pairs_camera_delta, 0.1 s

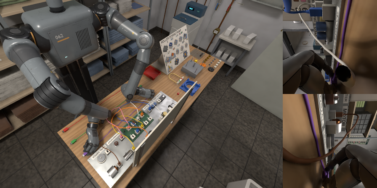R -313 330 778, -57 82 6, 63 48 -61, 3, tips 16 32 124, 25 60 126, 6 44 75, -13 40 67. L 77 -3 1069, 50 -10 86, -84 -30 45, 3, tips 16 -32 124, 25 -61 125, 6 -43 75, -13 -40 67. Base. Camera 858, 8 -60 -79

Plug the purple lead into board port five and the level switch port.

R: position x=+0 y=+0 z=+0 grip=-3 thumb thumb_x=+2 thumb_y=+12 thumb_z=-4 index index_x=-1 index_y=-12 index_z=-5 middle middle_x=+0 middle_y=+0 middle_z=-3 ring ring_x=+0 ring_y=+0 ring_z=-3 | L: position x=+0 y=+0 z=+0 rotation rx=-0.1 ry=+0.0 rz=+0.0 grip=-3 thumb thumb_x=+2 thumb_y=-4 thumb_z=-1 index index_x=+0 index_y=+4 index_z=-1 middle middle_x=+0 middle_y=+0 middle_z=-1 ring ring_x=+0 ring_y=+0 ring_z=+0 | base forward=+0 left=+0 turn_left=+0.0
